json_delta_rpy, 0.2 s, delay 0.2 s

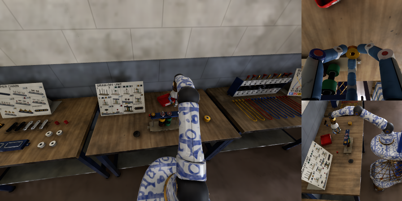R 649 -114 985, -1 0 -100, -51 -86 1, 25, tips 0 -18 146, 18 11 146, -19 11 147. Base. Camera 23 144 1621, 73 -6 -68, -8 -100 0

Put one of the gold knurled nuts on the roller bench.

{"arm": {"position": {"x": 0.7, "y": -0.2, "z": -28.0}, "grip": 0.07}}
